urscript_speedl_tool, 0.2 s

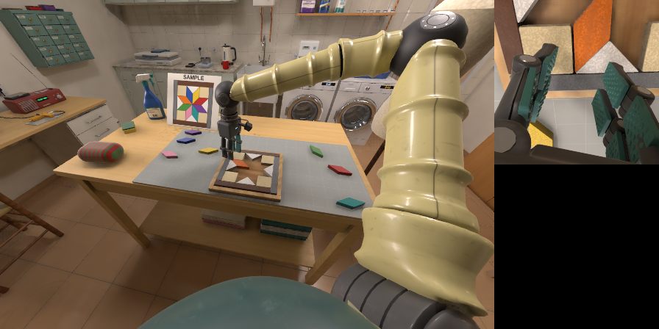R -65 418 562, -1 100 0, -49 0 -87, 47. Base. Head -22 41. Camera 1361, 0 66 75, 100 0 0

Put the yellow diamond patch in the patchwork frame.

speedl(in_tool([-0.237, -0.025, -0.004, -0.01, 0.01, -0.28]), a=5)
rq_move(147)
set_base([0.000, 0.000, 0.00])
set_head([0.00, 0.00])
